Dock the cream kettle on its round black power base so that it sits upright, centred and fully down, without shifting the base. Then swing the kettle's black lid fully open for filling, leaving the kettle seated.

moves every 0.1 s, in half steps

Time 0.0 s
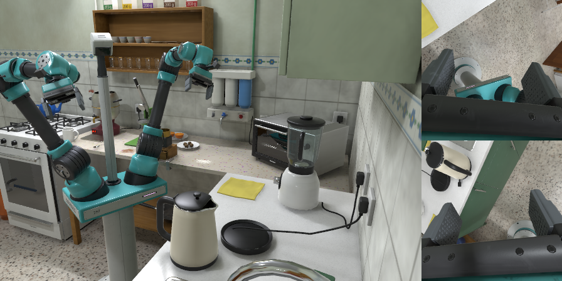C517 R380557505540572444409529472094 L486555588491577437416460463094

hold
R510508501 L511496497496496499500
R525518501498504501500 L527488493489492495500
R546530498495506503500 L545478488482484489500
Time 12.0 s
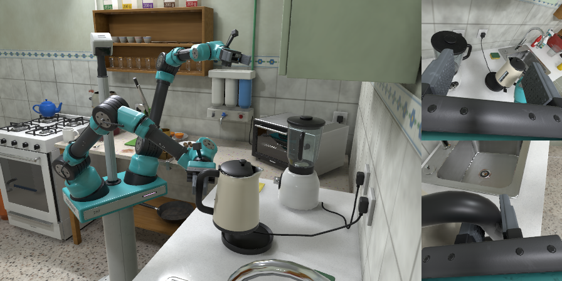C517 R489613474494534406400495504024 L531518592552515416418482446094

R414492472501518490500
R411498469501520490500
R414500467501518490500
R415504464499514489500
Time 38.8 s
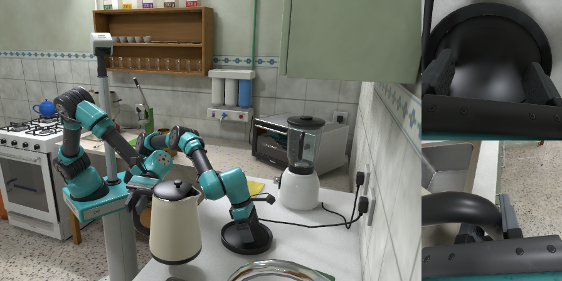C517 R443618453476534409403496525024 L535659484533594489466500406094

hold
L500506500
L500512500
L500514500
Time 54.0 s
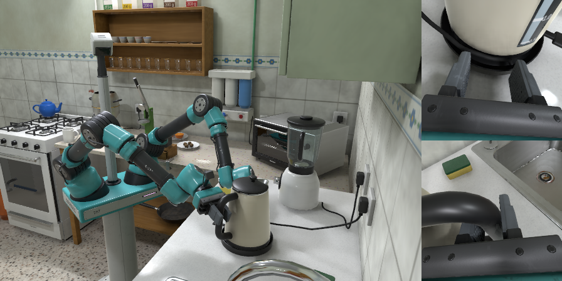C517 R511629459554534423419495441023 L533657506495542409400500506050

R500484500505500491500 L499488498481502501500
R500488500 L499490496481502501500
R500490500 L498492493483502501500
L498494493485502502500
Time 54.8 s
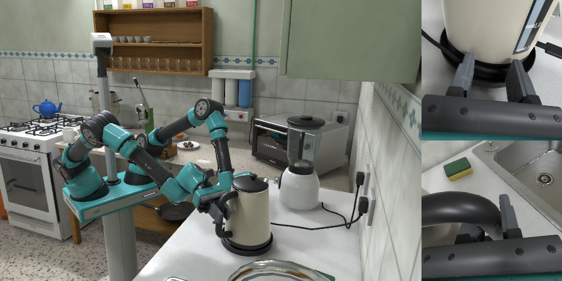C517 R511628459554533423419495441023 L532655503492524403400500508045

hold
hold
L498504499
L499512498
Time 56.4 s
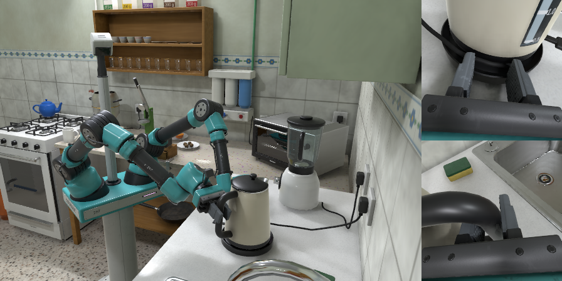C517 R511628459554533423419495441023 L533658504497525403400501503045

hold
L496514507498496501500
L496514507
hold
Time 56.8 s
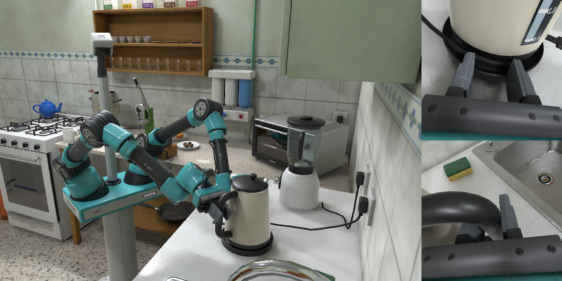C517 R511628459554533423419495441023 L533658504499526403400501501045

L496516505
L497514503496500501500
hold
hold
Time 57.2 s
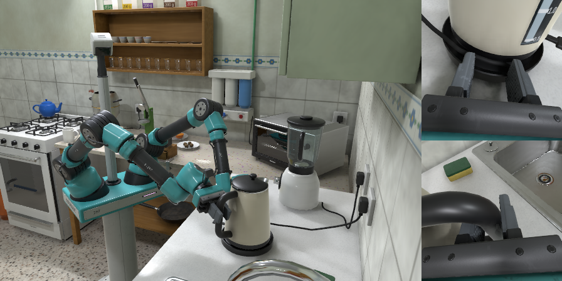C517 R511628459554533423419495441023 L533658504498526403400500502045

L496508505496502499495
L496502505
L498496506494504500500
L501490502494508500500
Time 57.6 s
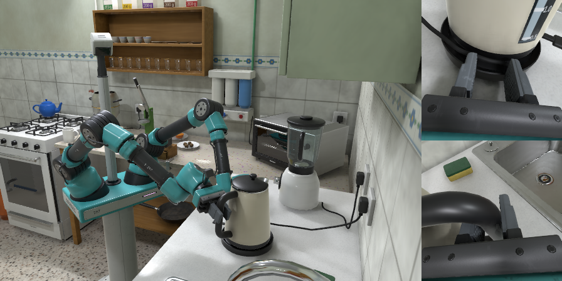C517 R511628459554533423419495441023 L532658505496524403400500504040

L502486499496510501500
L502486499498510499500
R502494501 L505488497498510499500
L505490495
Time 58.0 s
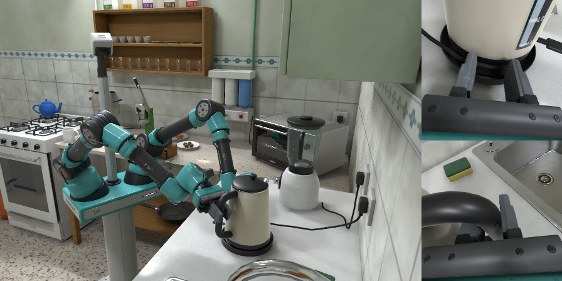C517 R511628459554533423419495441023 L533655504489523403401500512040

R501494502
L500498500500502500500
hold
hold
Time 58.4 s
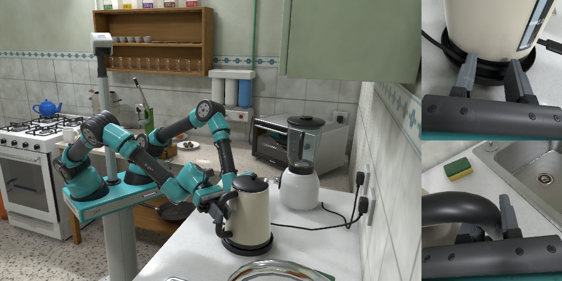C517 R511628459554533423419495441023 L534655504488523403401500513040

L499498496
L498498491
L498500491
L500504494
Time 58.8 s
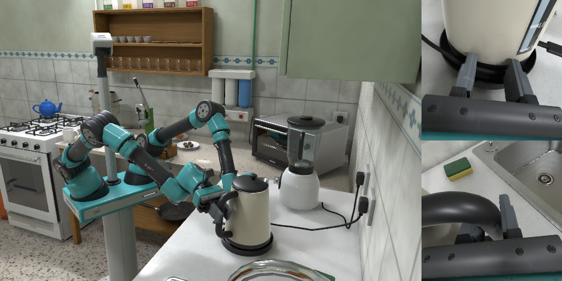C517 R511628459554533423419495441023 L533655502488523403401500513040

L499506496
L499508498
L500510500
L499512502
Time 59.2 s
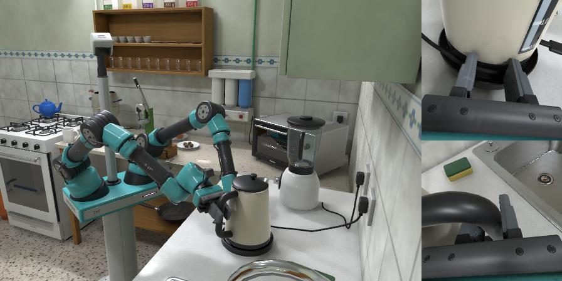C517 R511627459554533423419495441023 L533656502488522403401501513040

hold
L500512500
hold
hold
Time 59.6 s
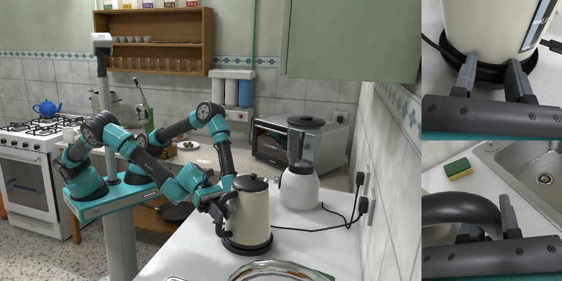C517 R511627459554533423419495441023 L533656502488522403401502513040

L500514500502500501500
L499516502501500498500
L498516501502498499500
L497514503503496503500
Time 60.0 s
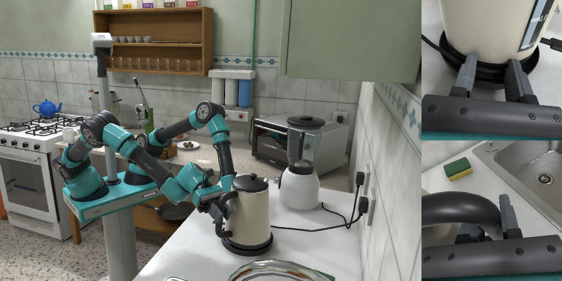C517 R511628459554533423419495441023 L533656502489521403401505512040

L498514506503494505500
L498514508503494503500
L496514507505494504500
L495514509505494505500
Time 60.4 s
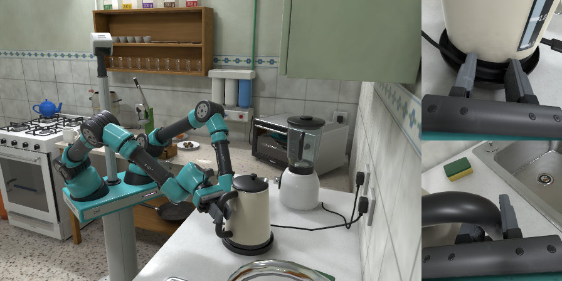C517 R511628459554533423419495441023 L533656502493521402400505508040

L495514509503494505500
L495514509
L496514505505496505500
L496514505505496505500
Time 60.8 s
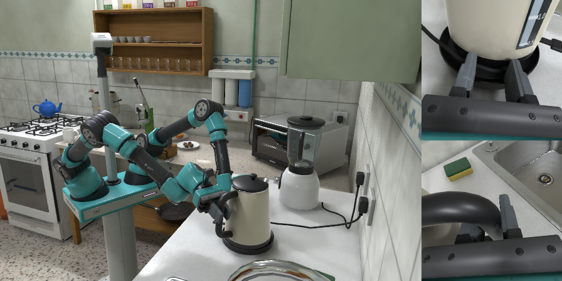C517 R511628459554533423419495441023 L533656503496521402400505505041

hold
hold
L497514503
L498514501
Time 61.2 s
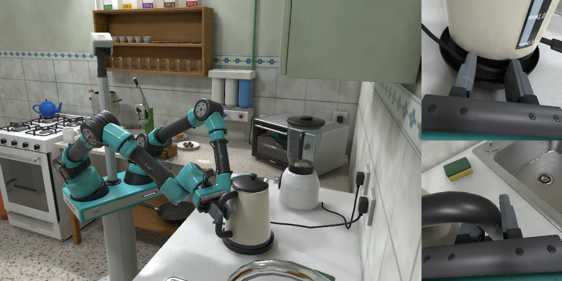C517 R511627459554533423419495441023 L532656504497521402400505505040

hold
hold
L498508501
L498500501
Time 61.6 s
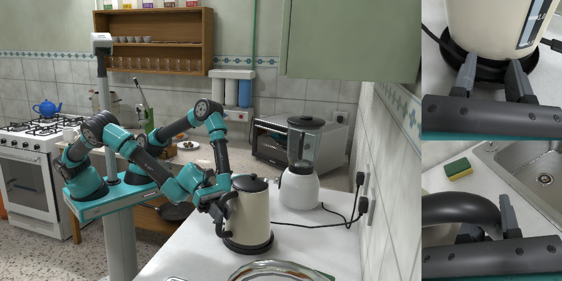C517 R511628459554533423419495441023 L532656504497521402400504504040

R501496502 L497494503503502505500
L499490504501504502530
R501496504 L504488509501504502500
R501498504505500491500 L508492515501506504540
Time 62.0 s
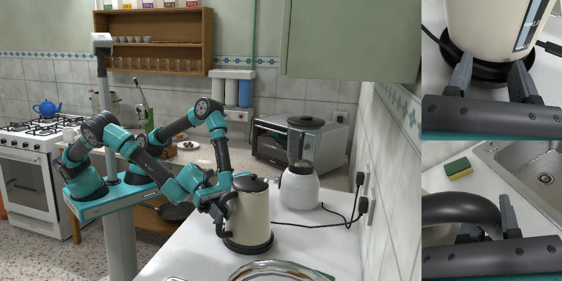C517 R512628460554533423419495441023 L533654505493522403400502507054

R500498506 L511496520501508504540
R500500506 L513498520499508502535
R502498507 L507496512
R502498507 L503500505
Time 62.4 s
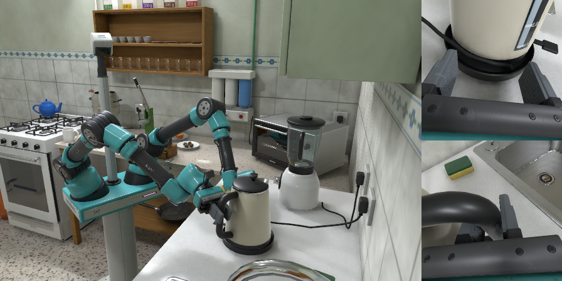C517 R512629461554532422419495441023 L535654508489522403401501512090

R500494506
R500494506
R500494506
R500496506
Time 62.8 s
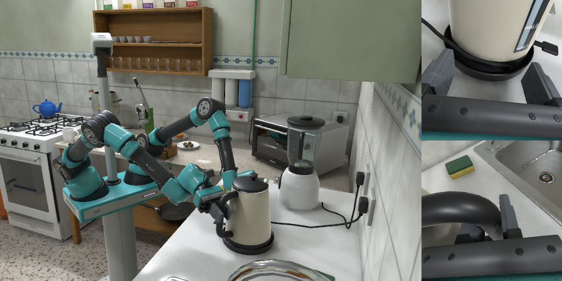C517 R512629462554532422419495441023 L535654508489522403401501512094

hold
hold
R499494502
hold
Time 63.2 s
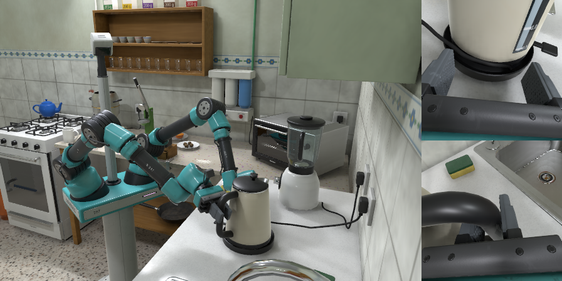C517 R512629462554532422419495441023 L535654508489522403401501512094

hold
hold
R499496502
R500498500
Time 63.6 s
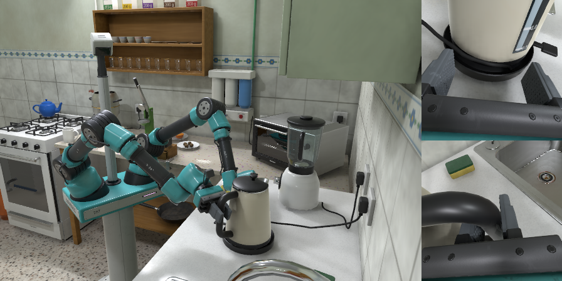C517 R512629462554532422419496441023 L535654508489522403401501512094

R502500501
R502500501508500494500
R500500500
R500502500
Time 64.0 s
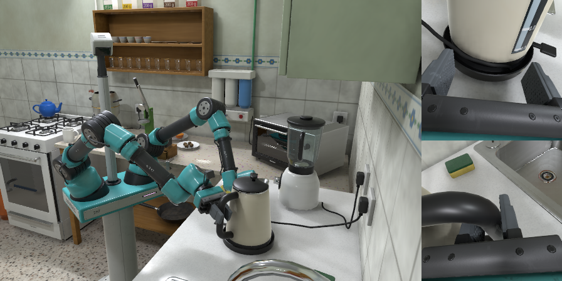C517 R512630462554533423419496441023 L535654508489522403401501512094

R499504502
hold
R501504502
hold
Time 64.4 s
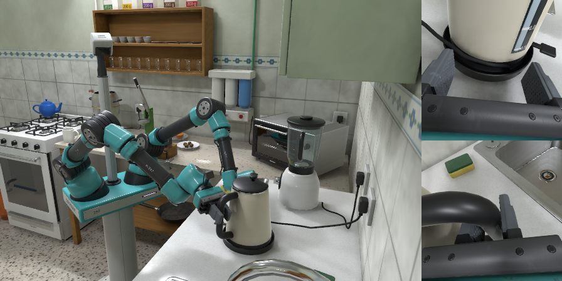C517 R512630462554533423419497441023 L535654508489522403401501512094

hold
R505502504503500497500
R507502504496500507529
hold
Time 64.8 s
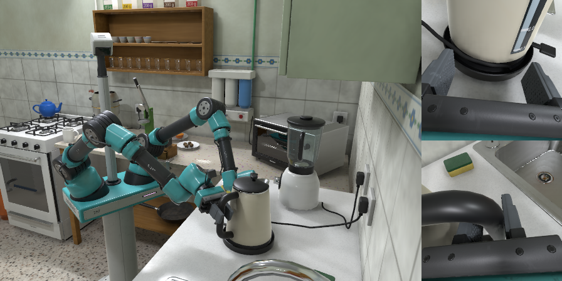C517 R513630462553533422419491441033 L535654508489522403401501511094

hold
L500500500
hold
hold
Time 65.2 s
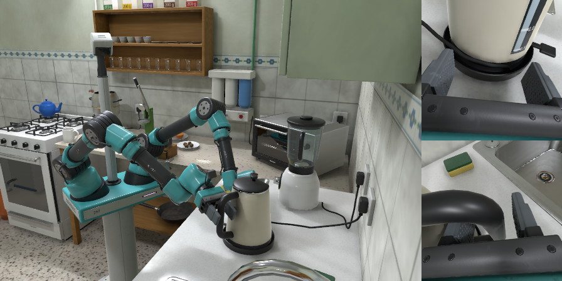C517 R513630462553533422419493442052 L535654508489522403401501512094

hold
R499500498503500497500
R497500495505500495500
R497500497503500497500
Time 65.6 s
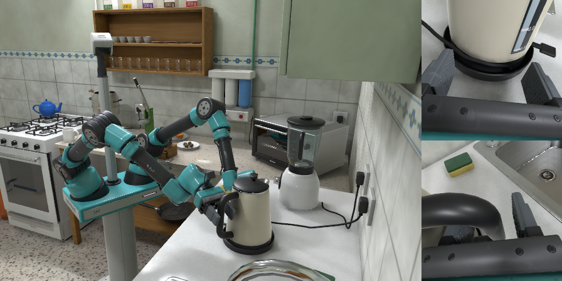C517 R512630462554534423419496442052 L535654508489522403401501512094

R498500499
hold
hold
hold
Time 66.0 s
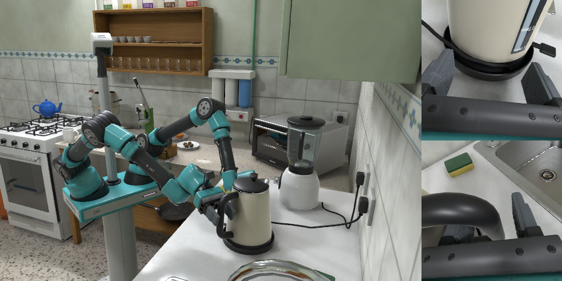C517 R512630462554534423419496442052 L535654508489522403401501512094

hold
R500502500
hold
hold
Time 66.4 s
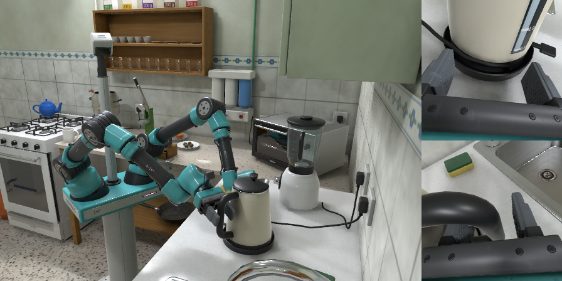C517 R512631462554534423419496442052 L535654508489522403401501512094

hold
R487492515 L501486513503498505500
R477484531 L500470529505496505500
R474476541504494501500 L500448546505494505500
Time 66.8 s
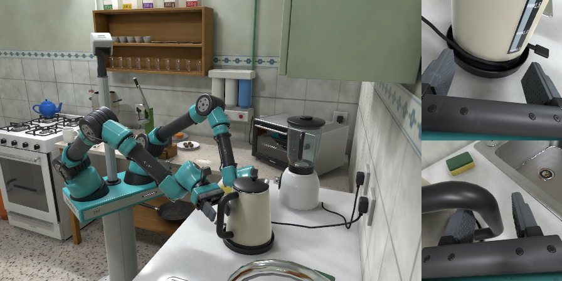C517 R509628466555534423419496441052 L535649513490524403400498509094

R476472541507486504500 L498432553506494508500
R488456534513474506500 L495418555505494505500
R501444527516462509500 L493410556501494502500
R512432522515454506500 L491408554500494500500
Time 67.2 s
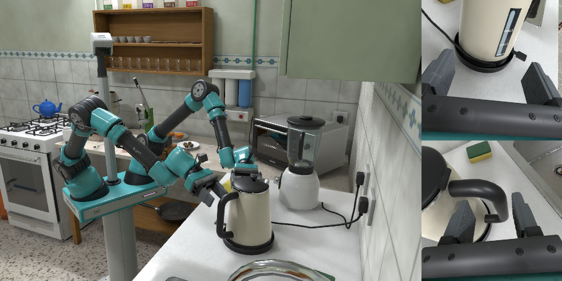C517 R507618473568543441435499424052 L534631525495526403400494504094

R521424522512452503538 L490406551498494499500
R529424521508452502500 L490406549496494499500
R539428523506450502500 L490402549497494497500
R547440524502450501500 L489402547495494496500
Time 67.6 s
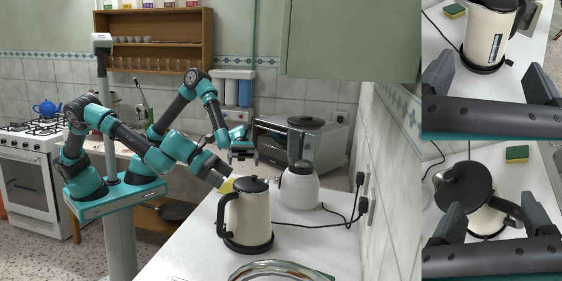C517 R514602478583547471466503406079 L532610536500523403400496499094

R556448524500450500500 L489404547493494496500
R563464526499450498500 L490408543493494496500
R561484526497454497500 L489416539495496495500
R554498523497464497500 L492436529495496496500
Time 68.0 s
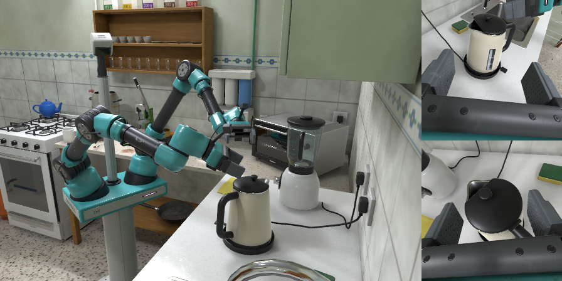C517 R526596484589546501500501400090 L529590545505519402400499495094

R539504517496474499500 L496456522495498496500
R520504510 L497478510
R505502504499496498500
hold
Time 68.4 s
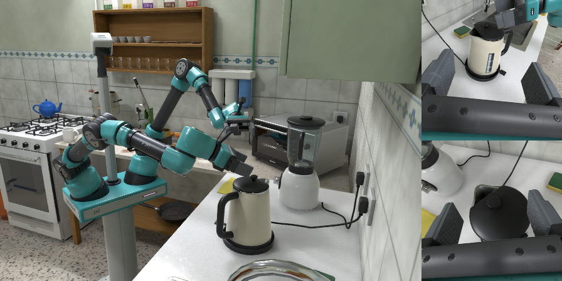C517 R530597486589545508509500400090 L529586547505517402400500495094

R501502498
R502502499500500500460
R508510500500500500460
R516520502500500500460
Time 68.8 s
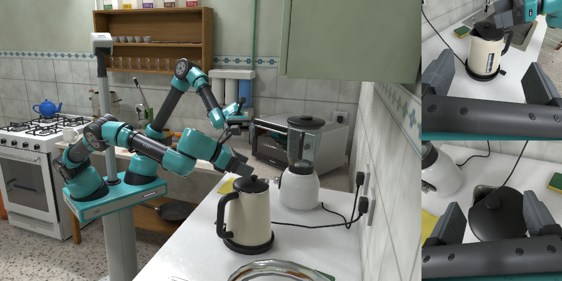C517 R531598486589545508509500400075 L529586547505517402400500495094

R520522503500500500460
R520518503500500500468
R520516503
R518514503
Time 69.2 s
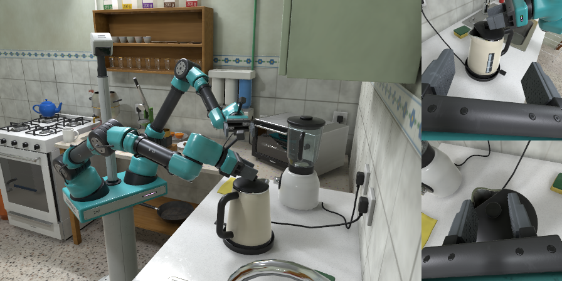C517 R536602487589545508509500400039 L529586547505517402400500495094

R516512500
R516510500
R510506501
hold
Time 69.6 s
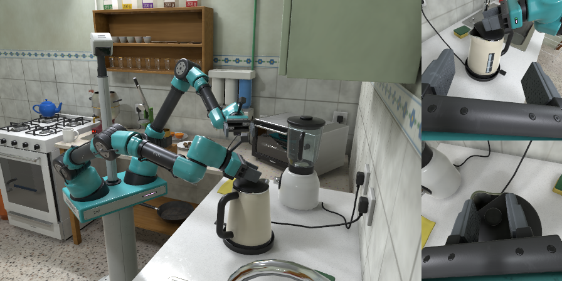C517 R538604487589545508509500400039 L529586547505517402400500495094

hold
R500500500500502500483
hold
hold
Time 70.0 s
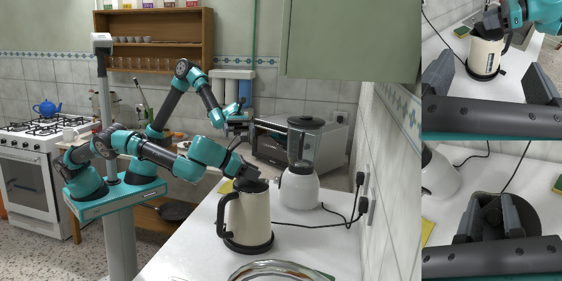C517 R538604487589545507508500400024 L529586547505517402400500495094

hold
hold
hold
R498496499502500499500
